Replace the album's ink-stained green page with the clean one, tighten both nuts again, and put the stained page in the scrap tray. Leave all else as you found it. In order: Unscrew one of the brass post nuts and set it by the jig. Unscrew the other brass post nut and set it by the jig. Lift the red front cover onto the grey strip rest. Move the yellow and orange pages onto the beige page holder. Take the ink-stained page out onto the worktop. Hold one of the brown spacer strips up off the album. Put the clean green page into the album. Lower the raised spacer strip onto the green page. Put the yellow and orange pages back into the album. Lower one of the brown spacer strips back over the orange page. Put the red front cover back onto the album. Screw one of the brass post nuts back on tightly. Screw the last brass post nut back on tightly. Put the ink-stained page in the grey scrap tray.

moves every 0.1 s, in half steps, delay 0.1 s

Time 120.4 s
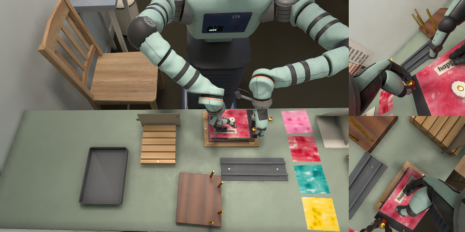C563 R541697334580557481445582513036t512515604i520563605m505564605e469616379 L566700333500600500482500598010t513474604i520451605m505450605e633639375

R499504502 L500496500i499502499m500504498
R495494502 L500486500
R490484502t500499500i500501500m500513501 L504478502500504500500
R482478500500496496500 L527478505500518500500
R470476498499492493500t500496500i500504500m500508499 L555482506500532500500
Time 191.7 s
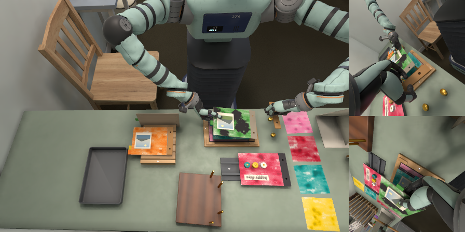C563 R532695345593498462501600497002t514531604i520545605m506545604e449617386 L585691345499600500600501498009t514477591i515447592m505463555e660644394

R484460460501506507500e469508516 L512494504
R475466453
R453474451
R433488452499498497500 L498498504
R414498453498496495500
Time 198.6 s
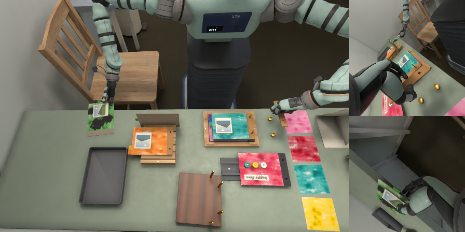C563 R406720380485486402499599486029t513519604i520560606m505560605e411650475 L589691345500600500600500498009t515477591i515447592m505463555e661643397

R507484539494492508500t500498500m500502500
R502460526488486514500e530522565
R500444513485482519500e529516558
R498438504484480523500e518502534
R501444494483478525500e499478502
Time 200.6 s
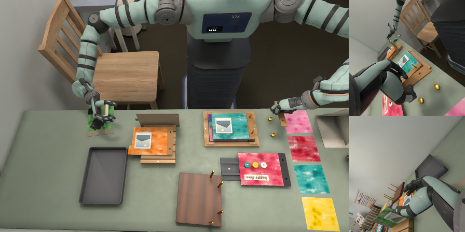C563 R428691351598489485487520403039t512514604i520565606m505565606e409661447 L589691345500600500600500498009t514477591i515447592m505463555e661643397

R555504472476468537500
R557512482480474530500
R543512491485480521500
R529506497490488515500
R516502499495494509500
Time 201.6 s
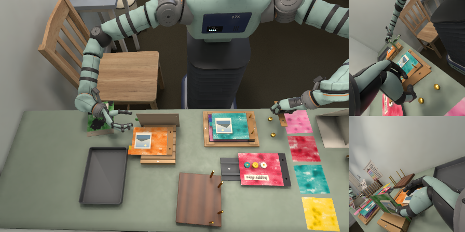C563 R444696346598519511511500401039t512514604i520565606m505565606e412667432 L589691345500600500600500498009t514477591i515447592m505463555e661643397

R538510509t501508499i500496499m500496499
R539510507t500504500i500496500m500496500
R537510508i500497500m500498500
R530506507m500498500
R524502506t500503500i500495500m500495500
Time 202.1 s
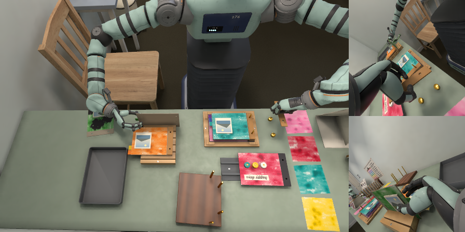C563 R454700347598518511511500401028t513519604i520560606m505561605e411669434 L589691345500600500600500498009t514477591i515447592m505463555e661643397

R521502504t500504500i500494500
R516500504t500504500i500494500m500495500
R510498503t500504500i500494500m500495500
Rt500504500i500494500m500495500
Ri500494500m500495500
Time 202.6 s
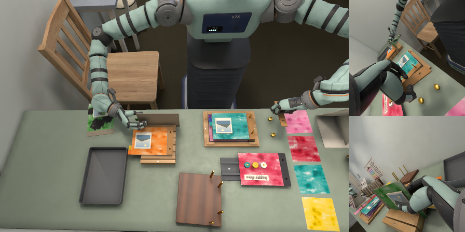C563 R458701347598518511511500401016t513524604i520552606m505554605e412669435 L589691345500600500600500498009t514477591i515447592m505463555e661643397

Rt500504500i500494500m500495500
Rt500504500i500494500m500495500
Rt500504500i500497500m500494500
R503496504t500504500i500499499m500494500
Rt500504500m500499500
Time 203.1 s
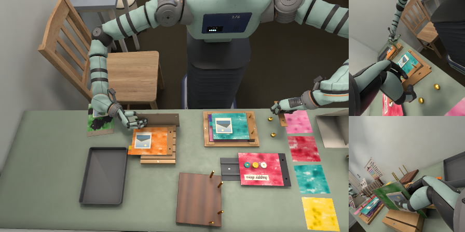C563 R458701347598518511511500401005t513529604i521546606m505547606e412669435 L589691345500600500600500498009t514477591i515447592m505463555e661643397

Rt500502499i499495498m500498498 L501496503
Rt500506498i498492498m499495497
R503494504t501510496i498490497m499492496
R503486504t501511496
R503474504
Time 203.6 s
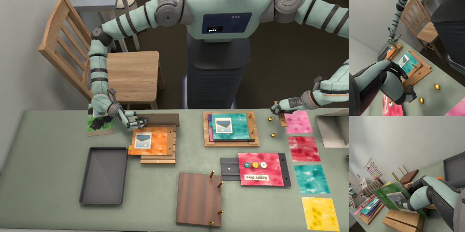C563 R458700347598518511511500401002t513531604i521545606m505546605e411669435 L589691345500600500600500498009t514477591i515447592m505463555e661643397

R502462505m500494497
R500458504e497486501
R508450502
R519440503
R538438504501502498500
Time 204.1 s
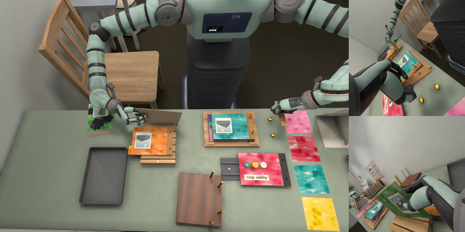C563 R460690347598519511511500401002t512530604i521544606m506545605e410664436 L589691345500600500600500498009t514477591i515447592m505463555e661643397

R559440503
R579456505500504500500
R596474507500506500500t503512496
R604486508501508498500e505502478
R605492509501508498500e506498467
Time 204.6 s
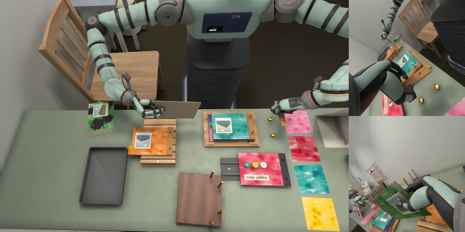C563 R480679348598518507507501400002t513530604i521544606m506545605e409657436 L589691345500600500600500498009t514477591i515447592m505463555e661643397

R605492509500508500500e509500457
R606494508500508500500e512510450
R606492508502508501500
R605494509504506502500
R602496508509506500500e533542432
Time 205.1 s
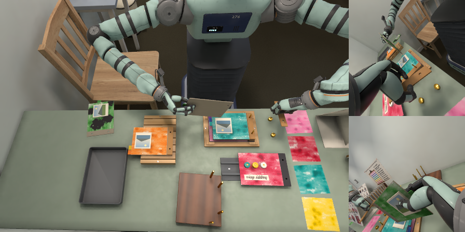C563 R509678349599517500500502400002t513530604i521544606m506545605e412660424 L589691345500600500600500498009t514477591i515447592m505463555e661643397

R593496503516506499500e538538430
R572498496531506500500e536502431
R550500490543504500500e530472437
R533500488550502499500e525456448
R522500489550500499500
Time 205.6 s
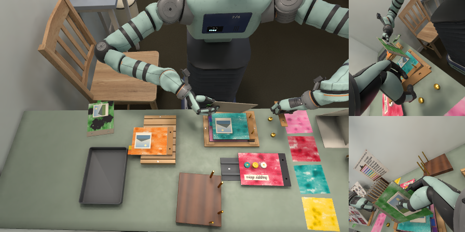C563 R529679348599516500495530405002t513530604i521544606m506545605e421664407 L590691345500600500600500498009t514477591i515447592m505463555e661643397

R515502488550500499500
R512504486550500499500
R509506487550500499500
R508508488550500499500
R507510490551500497500
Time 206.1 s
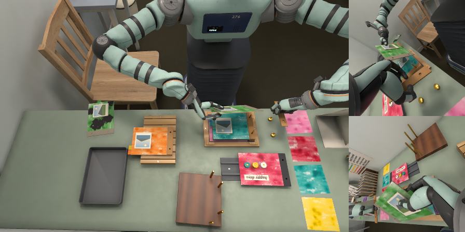C563 R532681344599512507496571429002t513530604i521544606m506545605e427648397 L590691345500600500600500498009t514477591i515447592m505463555e661643397

R506512492551498497500
R505516494551498497500t502513495m499496498
R507520495551498497500
R506522496549498496500
R505522496550496494500
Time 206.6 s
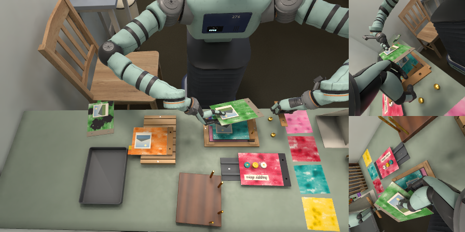C563 R534686341599504513500596471002t513530604i521544606m505545605e433649391 L590691345500600500600500498009t514477591i515447592m505463555e661643397

R504526497546496494500
R504530497538498497500e526546484
R501528498522498500500e520546492
R499524502509500500500e511532497
R500512504
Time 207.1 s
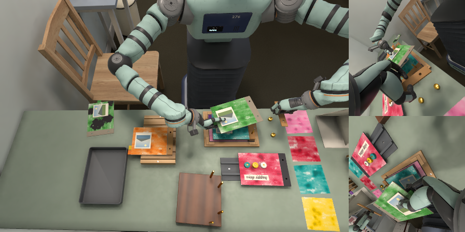C563 R535694340599497516503600503002t513530604i521544606m505545605e439659386 L590691345500600500600500498009t514477591i515447592m505463555e661642397

Lt501497498
hold
hold
hold
hold
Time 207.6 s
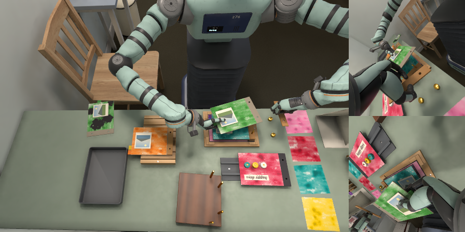C563 R535695340599497515503600504002t513530604i521544606m505545605e439661387 L590691345500600500600500498009t515477591i515447592m505463555e661643397

hold
R499498502
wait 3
R496498503501508503500
R495498504501516507500
R495498506501522512500
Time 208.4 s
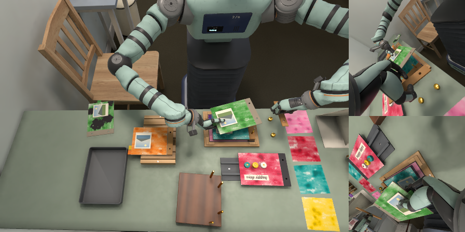C563 R534696340599498511501600504002t513530604i521544606m505545605e439660387 L590691345500600500600500498009t515477591i515447592m505463555e661643397

R495498506503524513500
R495500506503526513500
R497502505503524513500
R498506504502516510500
R498510504500508504500
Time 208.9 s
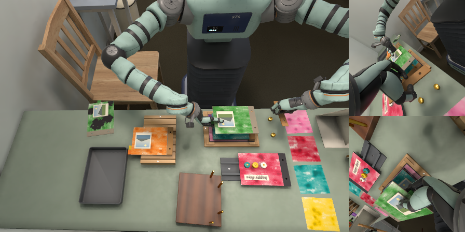C563 R533697340599510489491599507002t513530604i521544606m505545605e436651388 L590691345500600500600500498009t515477591i515447592m505463555e661643397

R498506504501504503500
hold
hold
R501500503
R502504501500498500500
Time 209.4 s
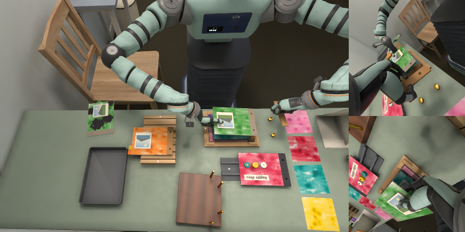C563 R533699340598512486489599508002t513530604i521544606m505545605e436650388 L590691345500600500600500498009t515477591i515447592m505463555e661643397

R502506501
R501506503499500502500
R501508503499500506500
R501508503500500509500
R501506503500500509500
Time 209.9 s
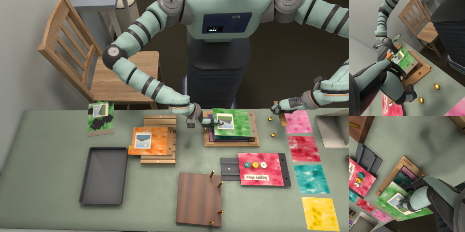C563 R533702340598515487486599507002t513530604i521544606m505545605e437651387 L590691345500600500600500498009t515477591i515447592m505463555e661643397

R501504503500500509500
R499502502501500507500
hold
hold
R496494498496494503500t501510497i498495498m500497499
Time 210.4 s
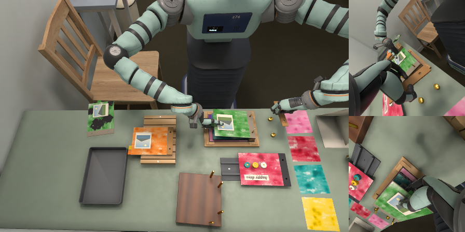C563 R534703340597520487481598508002t513530604i521544606m505545605e438649386 L590691345500600500600500498009t515477591i515447592m505463555e661643397

R495488493495486506500t500503499i499498499m500499499
R491484491494484512500t500499500i500501500m500501500
R484484492495486518500t501500500m500500499
R477488497499490524500t501500500m500501500 Lt499497499i501505497
R472496501499496529500t501499500i500501500m500501500
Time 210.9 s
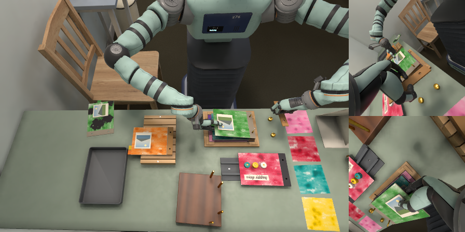C563 R531701339595531498469595501005t513529604i521546606m505547605e440646385 L590691345500600500600500498009t515477591i515447592m505463555e661643397

R479510502498500521500t500496500i500504500m500505500
R486518502500500509500t500488500i500515499m500511500
R481514497501500503500t500484500i500518499m500516500
R471502494t500482500i500519499m500518500 L497498501
R471478499i499513500m500514500 L485500499504500497500
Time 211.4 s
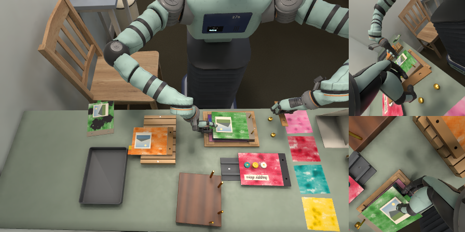C563 R525704338591542498458591501031t513516604i521560605m505560605e441643384 L590691345500600500600500498009t514477592i515448591m505463555e661643397

R476458503t500494500 L468504497510502498500
R483458502 L454508494514502498500
R490470502 L445510489517500498500
R496484503 L442512490515500497500
L447514493513502497500
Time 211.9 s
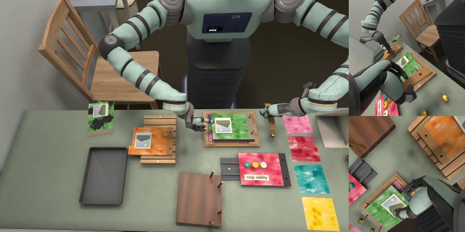C563 R520697338591542498458591501050t513508604i520570605m505571605e437639388 L579694343502599512600498497009t514477592i515448591m505463555e653645388

R499494502 L454514497507500499500
L462516500504500500500
L467516503
L471518503
L483518502
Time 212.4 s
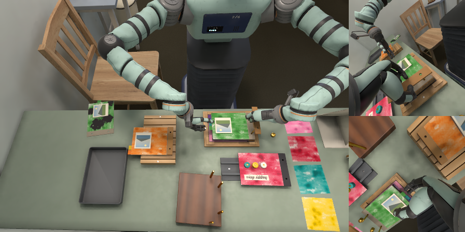C563 R520696338591543498458591501050t513508604i520570605m505571605e437639388 L567699343503598518600498496009t514477592i515448591m505463555e644649380

L495514502
L499506502
hold
hold
L499498502502498496500
L500498500505496491500
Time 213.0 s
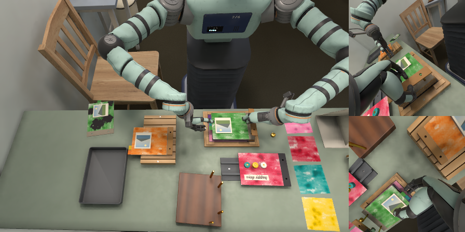C563 R520696338591542498458591501050t513508604i520570605m505571605e437639388 L566702343503598518600498496009t514477592i515448591m505463555e642651379

L500500500507496490500
L499498502506496492500
hold
L501498503t500496498i500503499
L501498503
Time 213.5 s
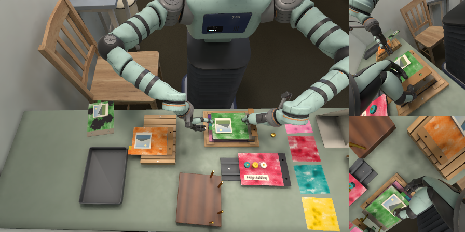C563 R520696338591542498458591501050t513508604i520570605m505571605e437639388 L566702342509597523600491499009t514477592i515448591m505463555e640650378

hold
hold
hold
hold
L498496504
hold
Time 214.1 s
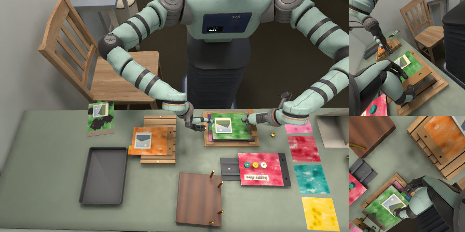C563 R520696338591542498458591501050t513508604i520570605m505571605e437639388 L566702342509597523600491499009t514477591i515447592m505463555e640650378

hold
hold
L502498501504500502500
L504498500506502505500
hold
hold
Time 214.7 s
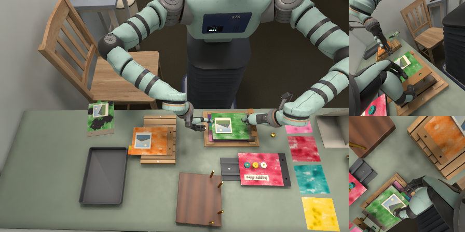C563 R520696338591542498458591501050t513508604i520570605m505571605e437639388 L566702342507597525600493498009t514477591i515447592m505463555e639651378

hold
L501502503
L499508502501500503500
L499510502
L501510503
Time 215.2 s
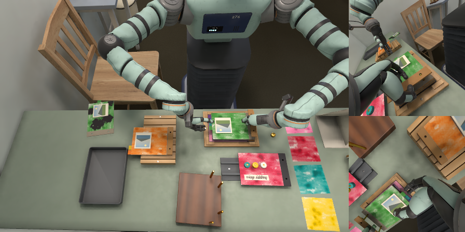C563 R520696338591542498458591501050t513508604i520570605m505571605e437639388 L566704342506596526600495498009t514477591i515447592m505463555e639652378

L500514504
L500518504
L499516502
L499512502
L501506503
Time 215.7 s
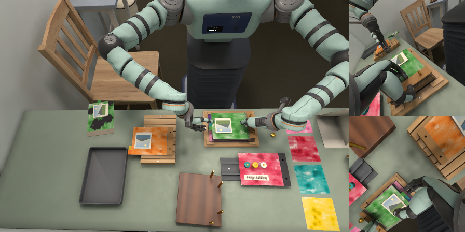C563 R520696338591542498458591501050t513508604i520570605m505571605e437639388 L566709343505596526600495498009t514477591i515447592m505463555e639655378

hold
hold
hold
R487490500500502500500 Lt500498499i500502499
R470480498500504500500 Lt500500501i500501500
R445468497500508500500 Lt500501500i500499500
